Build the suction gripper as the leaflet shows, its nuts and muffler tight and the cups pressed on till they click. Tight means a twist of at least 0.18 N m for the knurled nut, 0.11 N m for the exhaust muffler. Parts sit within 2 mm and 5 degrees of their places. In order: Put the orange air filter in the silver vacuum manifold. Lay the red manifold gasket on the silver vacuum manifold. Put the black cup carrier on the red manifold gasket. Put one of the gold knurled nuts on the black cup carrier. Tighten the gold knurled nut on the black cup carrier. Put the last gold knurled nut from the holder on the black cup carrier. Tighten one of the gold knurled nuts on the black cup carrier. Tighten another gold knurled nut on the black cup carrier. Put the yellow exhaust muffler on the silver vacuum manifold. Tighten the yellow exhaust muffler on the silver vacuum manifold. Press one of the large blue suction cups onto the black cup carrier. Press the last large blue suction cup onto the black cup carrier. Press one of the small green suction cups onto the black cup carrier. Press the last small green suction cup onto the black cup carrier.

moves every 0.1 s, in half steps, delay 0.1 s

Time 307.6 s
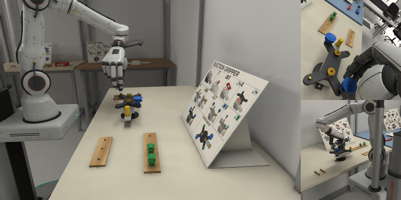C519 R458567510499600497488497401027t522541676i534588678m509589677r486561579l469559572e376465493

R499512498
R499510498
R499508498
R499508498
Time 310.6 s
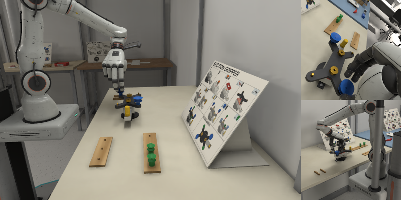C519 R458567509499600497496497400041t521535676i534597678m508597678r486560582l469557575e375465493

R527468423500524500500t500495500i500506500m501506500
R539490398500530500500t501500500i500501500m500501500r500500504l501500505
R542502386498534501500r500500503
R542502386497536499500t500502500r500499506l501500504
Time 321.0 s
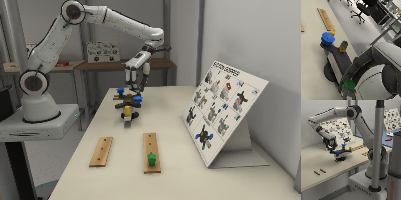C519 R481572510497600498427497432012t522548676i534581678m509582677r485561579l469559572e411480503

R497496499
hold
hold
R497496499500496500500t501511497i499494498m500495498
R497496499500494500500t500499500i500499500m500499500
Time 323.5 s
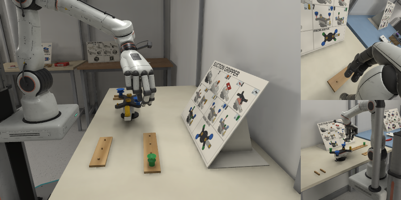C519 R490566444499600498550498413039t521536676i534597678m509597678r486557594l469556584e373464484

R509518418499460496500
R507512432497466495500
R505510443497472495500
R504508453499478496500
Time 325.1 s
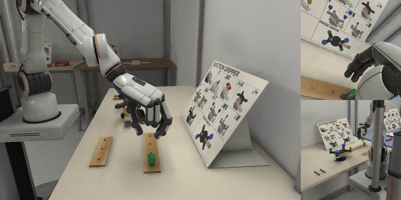C519 R496577399503600499598497480039t521536676i534596678m509597678r486557594l470555584e389471463

R507514439502468499500
R502510457502478499500
R501504480499488498500
hold
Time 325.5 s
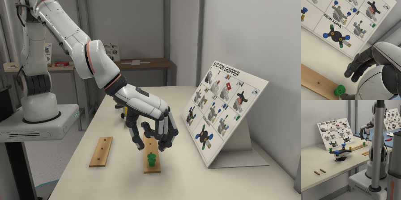C519 R497580386503600500600497504039t521536676i534596678m509597678r486557594l470555584e397478449

hold
hold
R497520509
R497544517
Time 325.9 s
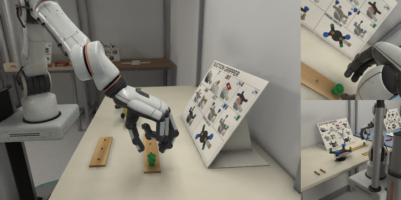C519 R497580385503600500600497506039t521536676i534596678m509597678r486557594l470555584e397479448

R495552513
R496542505
R497522502
hold
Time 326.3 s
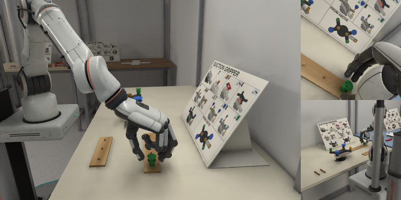C519 R497590387503600500600497506039t521536676i534596678m509597678r486557594l470555584e399480447

hold
R498498501t500502500i500497500m500497500
Rt500504500i500495500m500494500
Ri500495500
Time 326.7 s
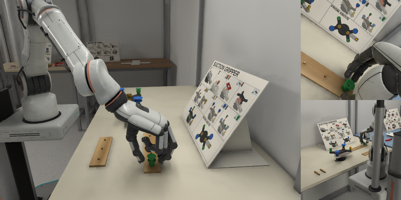C519 R497591387503600500600497506037t521537676i534595678m509595678r486557594l470555584e399481447

Rt500504500i500495500m500494500
Rt500503500i500495500m500494500
Rt500503500i500495500m500494500
Rt500503501i500495500m500494500
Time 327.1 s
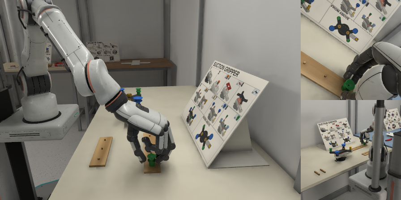C519 R497591387503600500600497506025t521542676i534588678m509587678r486557594l470555584e399481447

Rt500504500i500495500m500494500
Rt500504500i500494500m500494500
Rt500506500i500494500m500500499
Rt500501500i500494500
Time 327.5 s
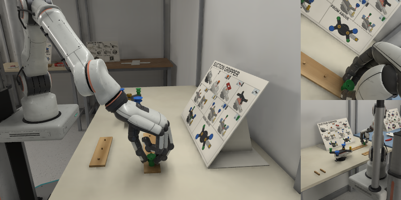C519 R497591387504600500600496506017t522545677i534583678m509583679r486557594l470555584e399481447

Rt500507498i499497498m500494497r500500499
Rt501513496i498494497m500490497r500500496l501501497
Rt502521493i497491496m499488496l501501496
Rt502518494i498491497m499490496r500500496
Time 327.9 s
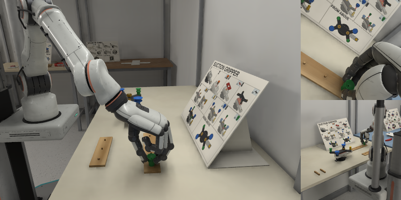C519 R497591387504600500600496506014t521546677i534581678m509582678r486557591l470556583e399481447

Rt502520493i498490496m499489495r500500496l501501496
R498494501t502516495i498491497m500490496r500501496
R498490501t501514496i498492497m500491496r500501496l500501497
R498482501t501516495i498491497m500490496r500501496l500501497
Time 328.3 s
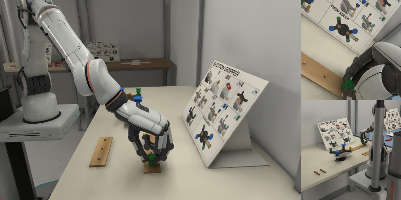C519 R497591387503600500600497506013t522547676i534581678m509581678r486557587l470557578e399481447

R496474508t501519494i498490496r500501496l500501497
R484466530500494500500t501517495i499491497r500501496l500501497
R472462558500486500500t501513496i499493498m499492497r500501497l500501497
R460460583500480500500t501514496r499501497
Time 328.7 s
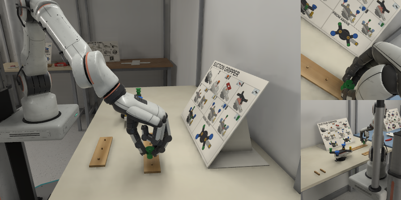C519 R495585391504600500600496509013t522547676i534581678m509581678r486558582l469558574e397478450

R452462599501476502500t501517495i498492497m499490496r499502498l500501498
R449464606501474502500t501519494i498491496
R450466607502474503500t501520493i498490496m499489495r500502499
R450466607504474502500t501520494r500502499
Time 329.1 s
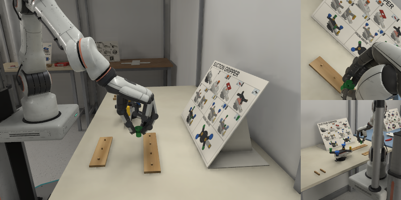C519 R484576415504600499596496528012t522547676i534581677m509581678r486560580l469560572e384468466

R449466609504474502500
R449466609502474503500
R451468609502474503500
R451472609504472502500
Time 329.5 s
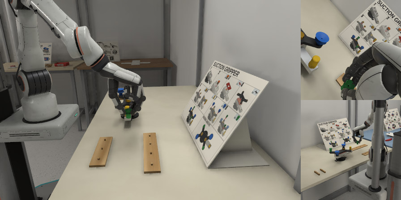C519 R473569439504600499589497546012t522547676i534581677m508581678r486561579l469560572e371464479

R451478612504472502500
R450484610504474502500
R452490606504474502500
R461494588505478504500
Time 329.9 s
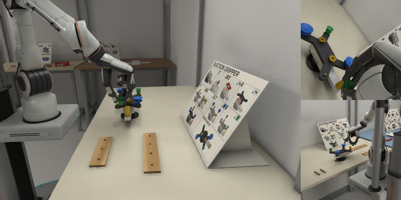C519 R462565462504600500578497563012t522547676i534581677m508581678r486561579l469560572e357464490

R473498563502484503500
R485498535504490502500
hold
hold
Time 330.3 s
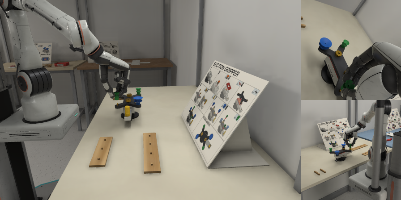C519 R458565471503600501573497569012t522547676i534581677m508581678r486561579l469560572e352465492

Rt500513496i498494498m500493497
hold
hold
R499500498
R499502498
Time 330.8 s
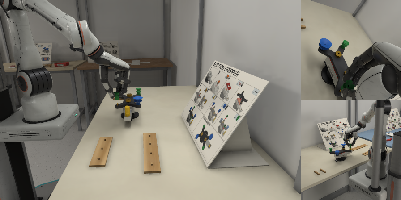C519 R458565471503600502573496569013t522547676i534581678m508581678r486561579l469560572e353465491

hold
hold
hold
R500506500t499516496i498492498m500492497
R501512502t499516495
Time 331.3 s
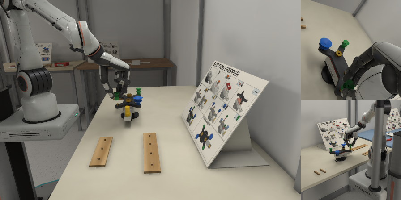C519 R458565471503600502573496568013t522547676i534581678m508581678r486561579l469560572e353465491

R501514502
R500514500t500516495m500491496
R500512500
R500510500
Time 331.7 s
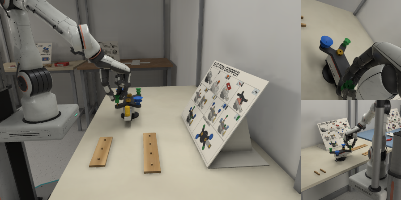C519 R458569471503600502573497569013t521547676i533581678m509581679r486561579l469560572e355464490

R500508500
R497508499t501517495i499492497
R497506499t501520493i498491496m499490495
Rt501522493i498489496m499488495
